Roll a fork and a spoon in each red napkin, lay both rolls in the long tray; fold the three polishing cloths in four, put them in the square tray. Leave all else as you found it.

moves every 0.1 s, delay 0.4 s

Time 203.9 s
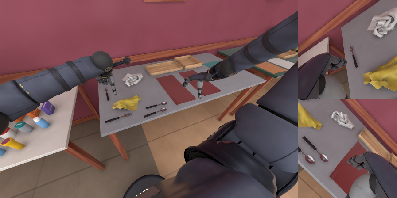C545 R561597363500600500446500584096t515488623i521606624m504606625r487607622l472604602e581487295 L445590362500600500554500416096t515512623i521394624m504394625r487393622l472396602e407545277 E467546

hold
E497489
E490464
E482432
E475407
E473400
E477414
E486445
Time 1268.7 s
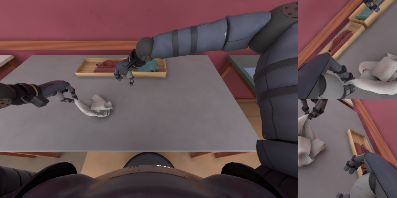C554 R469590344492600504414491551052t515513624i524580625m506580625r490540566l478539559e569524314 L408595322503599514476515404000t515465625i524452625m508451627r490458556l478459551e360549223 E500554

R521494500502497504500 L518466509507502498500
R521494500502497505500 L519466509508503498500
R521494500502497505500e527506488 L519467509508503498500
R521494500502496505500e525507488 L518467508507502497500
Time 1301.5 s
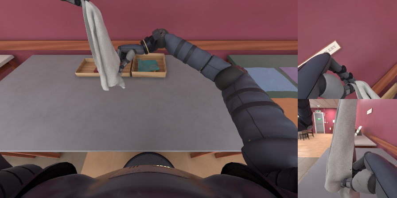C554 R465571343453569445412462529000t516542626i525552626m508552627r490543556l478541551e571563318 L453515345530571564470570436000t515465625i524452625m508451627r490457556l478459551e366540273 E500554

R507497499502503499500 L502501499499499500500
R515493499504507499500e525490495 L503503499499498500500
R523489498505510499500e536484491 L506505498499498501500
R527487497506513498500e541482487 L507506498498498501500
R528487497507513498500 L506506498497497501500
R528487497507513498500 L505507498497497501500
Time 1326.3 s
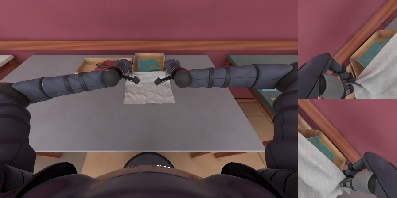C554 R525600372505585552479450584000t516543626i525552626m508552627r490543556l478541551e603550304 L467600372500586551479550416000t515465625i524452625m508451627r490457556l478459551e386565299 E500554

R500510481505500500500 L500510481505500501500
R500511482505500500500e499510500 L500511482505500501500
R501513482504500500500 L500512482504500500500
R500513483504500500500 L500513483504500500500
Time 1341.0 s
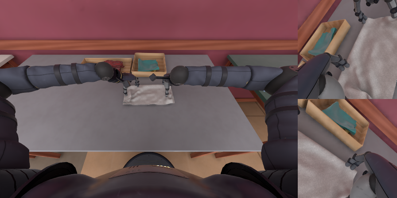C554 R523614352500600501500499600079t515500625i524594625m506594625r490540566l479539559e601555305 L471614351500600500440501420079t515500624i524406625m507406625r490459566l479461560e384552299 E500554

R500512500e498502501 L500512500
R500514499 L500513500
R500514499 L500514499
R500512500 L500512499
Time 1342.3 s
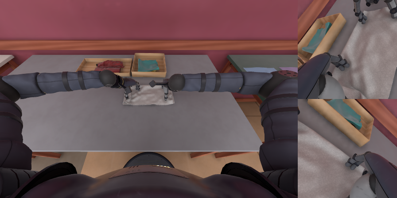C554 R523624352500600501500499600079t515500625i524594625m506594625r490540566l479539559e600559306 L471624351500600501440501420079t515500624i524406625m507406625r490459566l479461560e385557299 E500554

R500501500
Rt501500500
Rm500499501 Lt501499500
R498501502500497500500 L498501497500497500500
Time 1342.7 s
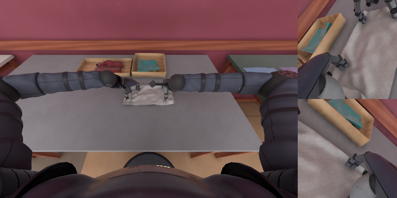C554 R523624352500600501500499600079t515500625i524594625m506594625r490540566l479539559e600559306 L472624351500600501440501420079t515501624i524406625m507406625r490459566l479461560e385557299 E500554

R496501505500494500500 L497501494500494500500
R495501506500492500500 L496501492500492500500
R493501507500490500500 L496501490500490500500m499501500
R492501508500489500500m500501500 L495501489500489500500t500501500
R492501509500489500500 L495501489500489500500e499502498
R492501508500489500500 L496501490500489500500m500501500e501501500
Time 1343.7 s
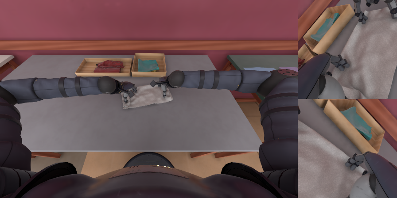C554 R519624357500600501478499597079t515500624i524594625m506593625r490540566l479539559e599559306 L469624345500600501459501409079t515500624i524406625m506406625r490459566l479461560e383559297 E500554

R490501507500490500500e492496505 L498501491499490500500m501500500
R492501505500492500500t500501500e496495503 L499501493499492500500
R495501504500495500500m500501500 L500501495500495500500
L500500497
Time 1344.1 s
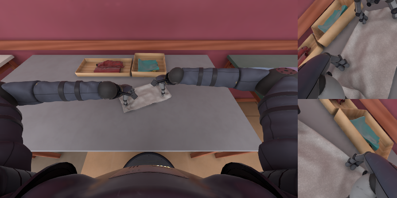C554 R515624361500600501461499592079t515499624i524594625m506594625r490540566l479539559e598558307 L467624340500600501475501403079t515500624i524406625m506406625r490459566l479461560e383561297 E500554

hold
hold
R497501502500496500500 L500501498500497501500
R493501504500493500500t499501500 L500501495500493500500m499501501
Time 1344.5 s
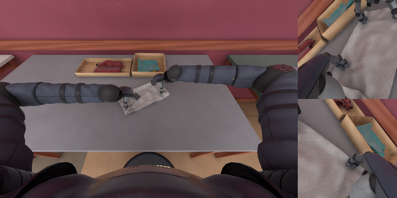C554 R512624363500600501452499588079t515499624i524594625m507594625r490540566l479539559e596556309 L467624337501600501485501401079t515500624i524406625m507406625r490459566l479461560e384562298 E500554

R490501506500491500500 L500501493500491500500
R488501507500489500500t500502500 L499501491500490500500
R487501507500488501500 L499501490500489500500
R487501506500488501500 L500501491500488500500t499500500m500501500e510503508
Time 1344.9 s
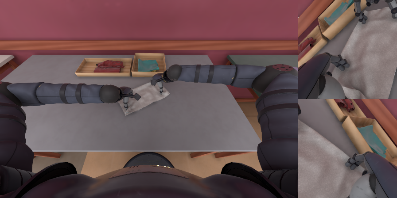C554 R511624363500600501449499586080t515499624i524594625m506594625r490540566l479539559e595556309 L467624336500600501489501401079t515501624i524406625m507406625r490459566l479461560e384562298 E500554

R486501506500489500500m500500501 L501501492499488501500
R486501506500489500500 L501501491499489501500
R486501506500488500500 L501501492500489500500
R486501505500488500500 L502501492500489500500
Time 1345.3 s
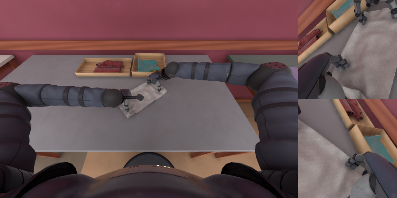C554 R506624366499600501435499576079t515500624i524594625m506594625r490540566l479539559e592556311 L467624333500600501505501400079t515501624i524406625m506406626r490459566l479461560e387565300 E500554

R485501504500489500500m500501500e487502505 L502501493500489500500
R486501504499489500500m500501500e486502505 L502501493499489500500t501500500m500501499
R486501503499489500500 L502501493499488500500
R486501503500490500500t501500500 L502501494500489500500e515499509
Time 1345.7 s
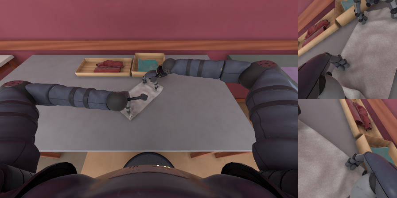C554 R499624369500600501423499563078t515500624i524594625m506593626r490540566l479539559e586556314 L467624329500600501522501403079t514500624i524406625m506406626r490459566l479461560e391567303 E500554

R489501502500492500500t500499500m500501500 L502500495500492500500e511495508
R493501501500495500500 L501501497500495501500e508495506
L501501499500497501500m500500501
R499501500 L500500500500499500500m500499501
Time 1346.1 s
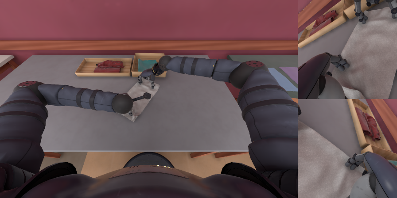C554 R493624370499600500413499550078t515501624i524594625m506594625r490540566l479539559e580558316 L468624325500600501539500408079t515500624i524406625m506407625r490459566l479461560e397570306 E500554

hold
hold
R500493500 L500493500e500489503
R500485500 L500485500e503476506
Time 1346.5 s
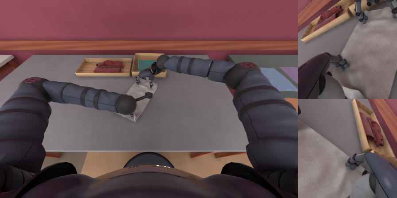C554 R491624371499600501410499544079t515499624i524594625m506594625r490540566l479539559e577560317 L468624324499600501546501411079t515500624i524406625m506407625r490459566l479461560e401568309 E500554

R500480500 L501481500e502472506
R500481500m500499500 L501482500e502475504
R500489500 L500489500e501484502
hold
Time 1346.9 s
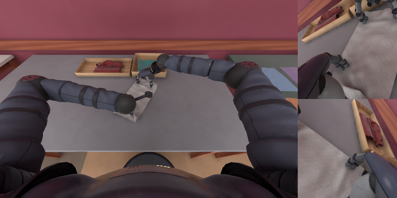C554 R491622370499600500410499544080t515499624i524594625m506595626r490540566l479539559e577559317 L468622324500600501545501411079t515500624i524406625m506406626r490459566l479461560e401566309 E500554

hold
hold
R502497498500504500500t500505500i500496500m500496500 L495498502500504500500t500495500i500504500m500504500
R505495496500508500500t500513500i500488500m500488500 L490496505500508500500t500487500i500512500m500511500
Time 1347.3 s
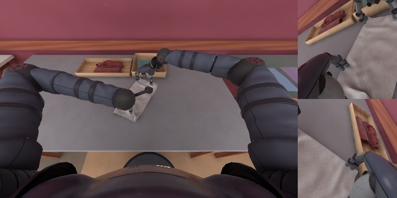C554 R490616370499600500410499544079t515499624i524594625m506594626r490540566l479539559e578555317 L468616324499600501545501411079t515500624i524406625m506406626r490459566l479461560e401556311 E500554

R507494494500512500500t500513500i500488500m500488500 L485494507500511500500i500512500m500512500
R508493493500515500500t500512500i500488500m500488500 L482494508500513500500t500489500i500511500m500512500
R509492493500516500500t500511500i500490500m500490500 L481494509500514500500t500497500i500501500m500502499
R509492493500516500500t500503500i499498500m500498499 L480493509500515500500t500493500i499503500m500503499r500500498l500500498
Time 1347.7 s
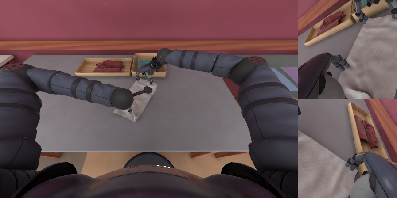C554 R491615370499600500412499548074t515502624i524591625m506591626r490540566l479539559e578554317 L467615325499600501541501409074t515498624i524409625m506408626r490459566l479461560e399555310 E500554

R509493494499516499500i500497500m500497500e505485497 L481493509500515500500t500502500i500501500m500501500r500501500l501500500
R509493493499516499500t500499500i500499500m500499500 L481493509500514500500t500497500i500504500m500504500
R507493492500516500500t501506499i500495499m500495499r500500499 L481494509500514499500t499500500i500502500m500502500r500500501l500500501
R506494491500516500500t500503500i500498500m500498500r500499500 L481494509500514499500t500495500i500502500e478494469
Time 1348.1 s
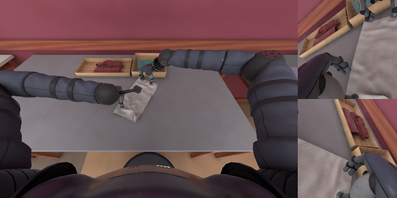C554 R495612367499600501425499566043t515518624i524576625m506576626r490540566l479539559e583549315 L459613329499600500522500402051t515486624i524420626m506420625r490459566l479461560e387552301 E500554

R502496489500516500500t500504500i500498500m500498500r500499500 L481494509500514500500t500499500i500500499
R498499486500516500500t500509499i500495500m500495499r500500498l500500498 L482494510500514500500i500499500
R495500485499516500500t500500501i500501500m500501500r500501500l500500501 L485495512499514500500t500502500i500499500
R494500485500516499500t500497500i500502500m500502500 L489495516500515500500
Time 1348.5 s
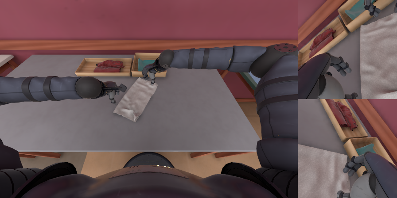C554 R499609364500600500444499583038t515520624i524573625m506573625r490540565l479539559e586543314 L451610333500600500500500400046t515484624i524423626m506423625r490460566l479461560e374549288 E500554

R495501485500516499500m500503501 L494497520500515500500
R495500485500516500500t500498500r500500501 L498499523500514500500
R495500484500516500500e483497505 L500499524500514500500
R495500484500516500500e481496505 L500499524500514500500
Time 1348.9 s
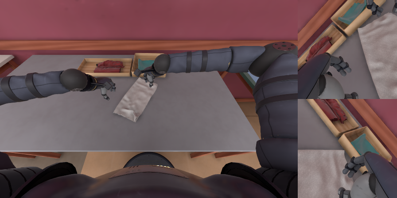C554 R498608358500600500466500594033t515524624i524571625m506571625r490540565l479539559e584543314 L444607338500600499478499402046t515483624i524422625m506423625r490460566l479461560e368548277 E500554

R495500484500516500500 L500499524501514500500
R495500485500516500500 L500499524501514500500
R495501485500516499500 L500499524500515500500
R495500485500515499500 L500498523500514500500e510498515
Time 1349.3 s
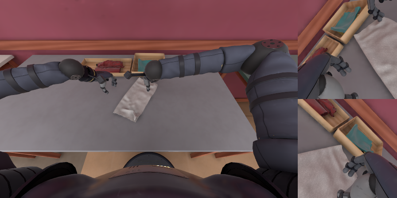C554 R495609351500600501491499600038t515520624i524573625m506573625r490540566l479539560e577542316 L442607348499600499457499410046t515484624i524422625m506423625r490460566l479461560e368547278 E500554

R496500488500511500500 L500498518501511499500e507497510
R497500492500507500500 L500499511501507499500e505500507
R499500496499504500500 L500499505
hold
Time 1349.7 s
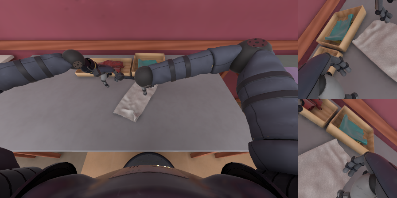C554 R493609344500600502516498599038t515520624i524573625m506573625r490540566l479539560e569542319 L443606359499600499438499422046t515484624i524422625m506423625r490460566l479461560e371547284 E500554

hold
hold
R500510499500501500500t500498500i500502500m500502500
R500520498
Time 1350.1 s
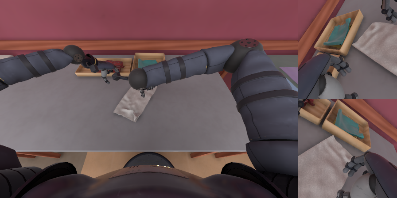C554 R492608341500600501525499597038t515520624i524573625m506573625r490540566l479539560e565543319 L443606364500600500431500427046t515484624i524422625m506423625r490460566l479461560e374546287 E500554

R501524498500502500500e494511501
R501522499
R500512499500501500500
R500503499
hold
